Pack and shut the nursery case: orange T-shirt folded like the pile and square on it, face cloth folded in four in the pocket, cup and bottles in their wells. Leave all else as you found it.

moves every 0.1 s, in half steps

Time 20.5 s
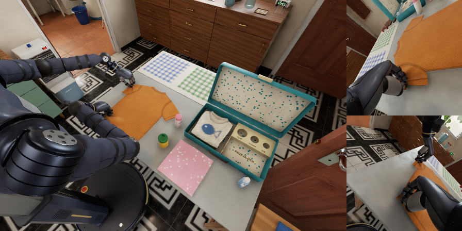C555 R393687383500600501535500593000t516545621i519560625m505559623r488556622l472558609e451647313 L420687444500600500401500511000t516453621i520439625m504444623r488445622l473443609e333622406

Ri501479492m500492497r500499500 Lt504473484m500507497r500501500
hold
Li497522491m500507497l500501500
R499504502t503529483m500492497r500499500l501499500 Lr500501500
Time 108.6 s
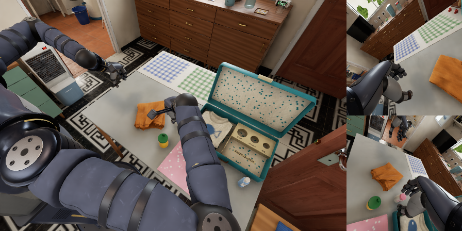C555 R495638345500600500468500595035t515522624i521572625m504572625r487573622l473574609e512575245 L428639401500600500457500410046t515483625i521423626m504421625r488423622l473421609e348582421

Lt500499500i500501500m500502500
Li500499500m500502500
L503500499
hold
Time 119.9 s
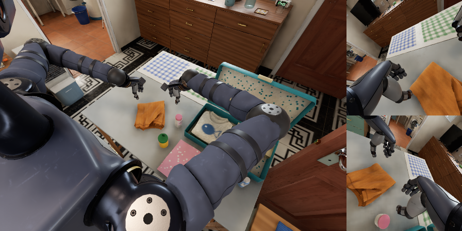C555 R497651384496600493461505592041t515519624i521575625m504575625r487575622l472577609e553581302 L449658398506600495482496402042t515482624i521425625m504424625r488424622l473422609e364588389

R451542548494500503500 L489534507495494493500e488504493
R451548548495500504500 L489534507495492493500
R455552550494498506500 L492534507494492494500
R458554549495498504500 L493536505494494494500
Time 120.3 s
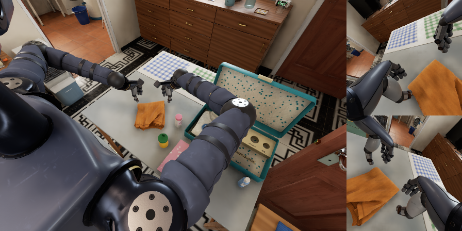C555 R487662394492599487460509591041t515519624i521575625m504575625r487575622l472577609e541590313 L447666399511599491487492401042t515482624i521425625m504424625r488424622l473422609e362590387

R458554549495500504500 L495536504495494493500
R456556548495500504500 L495538501494494494500
R460554541495498504500e413560526 L496536500496494495500
R477534524e445544512 L498522499
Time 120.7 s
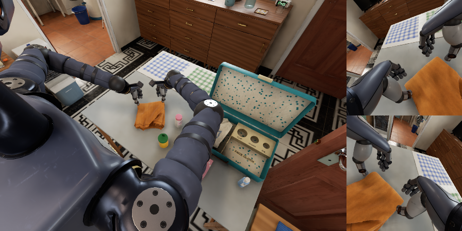C555 R477673404489598482458512590041t515519624i521575625m504575625r487575622l472577609e523602321 L446674400516598487491489401042t515482624i521425625m504424625r488424622l473422609e361593386

R494514506
L501498498500500500500
hold
hold
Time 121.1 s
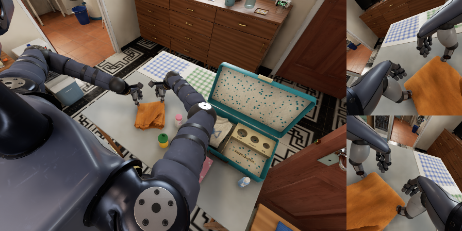C555 R477675405489598482458512590041t515519624i521575625m504575625r487575622l472577609e521604321 L446675399516598487491489401042t515482624i521425625m504424625r488424622l473422609e361593386

hold
R499500502
R501498503 L500498500
hold
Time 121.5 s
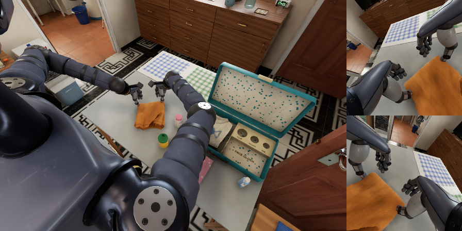C555 R477675405489598482458512590041t515519624i521575625m504575625r487575622l472577609e520604321 L446675400516598487491489401042t515482624i521425625m504424625r488424622l473422609e361593386

hold
L500500500
hold
R499506497 L500508500
R500520496 L501524503
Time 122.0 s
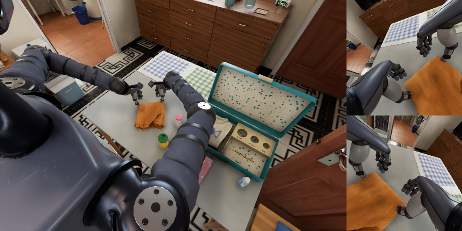C555 R476676405489598482458511590041t515519624i521575625m504575625r487575622l472577609e520604321 L446676400516598487491488401042t515482624i521425625m504424625r488424622l473422609e361593386

R501528494 L502534504
R500528496 L501532503
R500528496 L499528502
R500526496 L499522502
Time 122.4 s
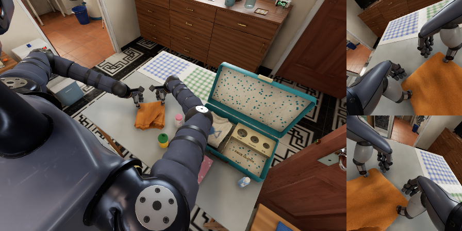C555 R477682404489598482458512590041t515519624i521575625m504575625r487575622l472577609e519608320 L446683400516598487491488401042t515482624i521425625m504424625r488424622l473422609e363597386

R499522497 L499518502
R501518498 L500516500
R500514500 L502514501
R501510498 L502512501
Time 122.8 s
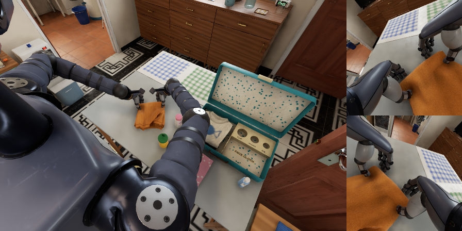C555 R477686404489598482458511590041t515519624i521575625m504575625r487575622l472577609e516610320 L446686401516598487491488401042t515482624i521425625m504425625r488424622l473422609e364599386

R499506497 L502508501
R501504498
Rt499500500
hold
Rt499500501m500501500
Rt500501500m500499500r500496500l500495500 Lt500499500r500504500l500504500
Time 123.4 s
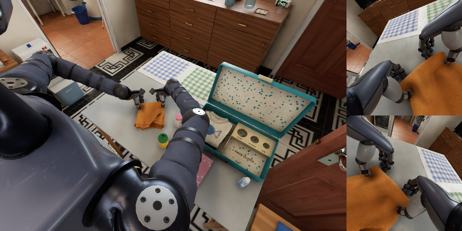C555 R477686404489598483458511590041t515519624i521575625m504575625r487575622l472577609e516610320 L446686401516598488491489401042t515482624i521425625m504425625r488424622l473422609e364599386

R501504498t501508499i500496500m500498500r500494500l500494500 L500504496t500491499i500504500m500501500r500506500l500506500
Rt501517497i499491499m500495499 Lt501482496i500509498m500504499e503498502
R502504497t502528492i499485497m500492498r500497500l500497500 L500504496t503470491i500515496m500508498r500503500l500503500
Rt504536486i499480494m500488497r500497500l500497500 L502504497t504463485i500520494m500512497r500503500l500503500
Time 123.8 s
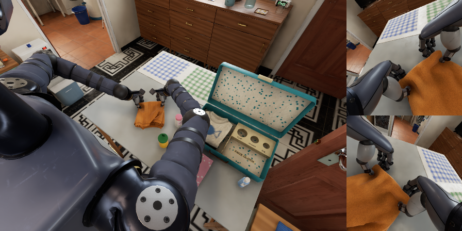C555 R477686403489598482458511590019t516534622i521566624m504570624r487569622l472571609e517611320 L446686400516598487491489401020t516466621i521434623m504429624r488430622l473428609e365599386

R501502498t503526489m500490498r500495500l500495500 L500502496t503473489m500510498r500504500l500504500
Rt501512496i500490498r500494500l500494500 L500502496t501485494i499512497m500507499r500505500l500505500
R498500499t500504499i500493499m500496500r500494500l500494500 L499502497t500492497i499511498m500504500r500505500l500506500
Rt499499501i500495500m500498501r500496500 Lt499498500i499508499m500503500r500505500l500505500
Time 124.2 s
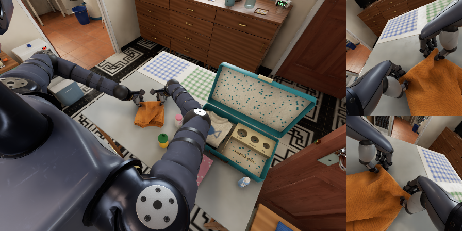C555 R477687403489598483459511590005t517543620i521563624m504563624r487563622l472565609e517611319 L446687400516598487491489401005t517456619i521436624m504436623r488435622l472433609e365599386

Rt499498501i500496499r500498500 Lt499500501i500507499m500502500r500504500l500504500
R501500498t498489504i500504501m500501501r500502500l500503500 L499502497t499502501i500505499m500502500r500504500l500503500
Rt498488504i500502501r500503500
R502502497t498488503 L502502497t499501501l500502500
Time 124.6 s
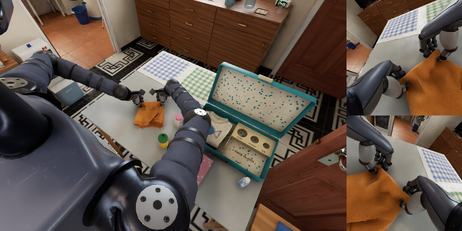C555 R477686403489598482459511590015t516535623i521565625m504564625r487563622l472566609e517611319 L446686400516598487491489401007t516459621i521438624m504437624r488440622l472438609e365599386

Rt499494502m500499500r500499500l500498500 Lt500499500m500502500
Rt500501500m500499500r500495500l500495500 Lt501489496i500509497m500504499
R501502498t501513497i500494498m500497499 L498502499t502481491i500514495m500507498
Rt502522492i500489496m500495498 Lt502482492i499514496r500501500
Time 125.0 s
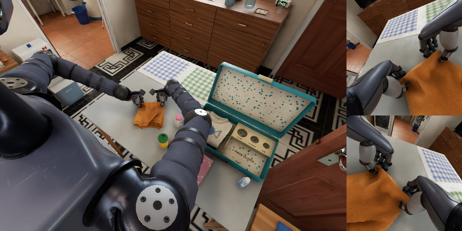C555 R477686403489598482459512590014t515533624i521563625m504563625r487560622l472562609e518611319 L446686399516598487491489401004t517458621i521439624m504438624r488441622l472439609e365599386

Rt502522492i500489497m500494498l501499500 Lt501484493i499513496l500501500
Rl501499500 Li499514496
Rt503525488i499486495m501493498r500499500 L500502500t502478490i499517494m501508498r500502500l500502500
Rt503527486i499484494m501492497r500498500l500498500 L501502498t502478489
Rt504530484i499482493m501491497 Lt503473486i499521492m501510497r500502500l500502500
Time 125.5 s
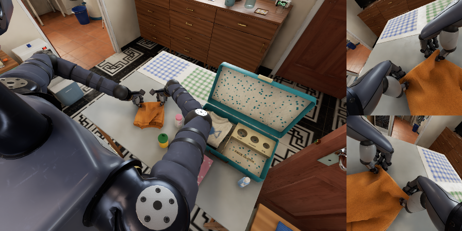C555 R477686402489598482458511590004t516541622i521560624m504560624r487558622l473560609e518611319 L446686399516598487491489401003t516457621i520439625m504440625r488443622l472441609e365599386

R500502500t504531483i499481493r500498500l500498500 Lt504472485m500510496r500502500
Ri499481492m500490496 Li500522491
Rt504531482i499480492m500489496r500498500l500498500 L498504499t504471484i501523491m500511495r500502500l500502500
R501504498t504532482
Ri501479492
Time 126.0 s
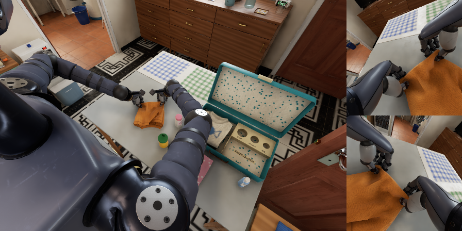C555 R477686402489598483458511590003t516542622i518560625m504559625r487555622l473557609e518611319 L446686399516598487491489401002t517457621i523439626m504440625r488446622l472443609e365599386

Rl500499500 Lt503471483m501512495r500501500l500501500
Rr500499500 Lt502470483i495523490
Rt504533481i498479491m501489495l500499500
Lt502470483r500501500l500501500
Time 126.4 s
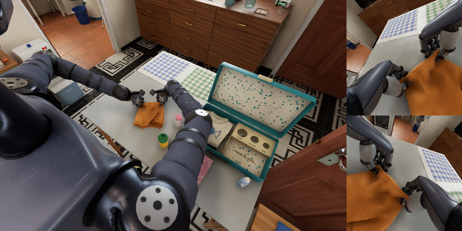C555 R477686402489598483458511590003t517541623i522560625m504559625r487555622l472556609e518611319 L446686399516598487491489401002t518457622i527441625m504440625r488446622l472444609e365599386

Lt502469483i492521491
hold
Li495523490m501513495
hold
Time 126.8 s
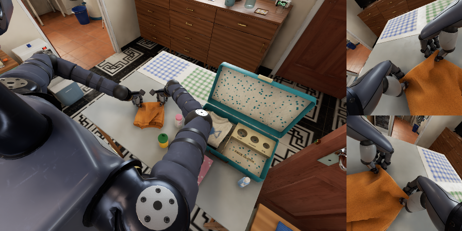C555 R477686402489598483458511590003t517542623i520560625m505559625r487554622l472556609e518611319 L446686399516598487491489401002t515456621i516439626m504440625r488447622l472445609e365599386

R501502498
R502494497 L498494496i503525490r500501500
R501482494503502499500t504533481 L498480492502502501500
R501470494504504500500e531496486 L499470490504502500500l500501500
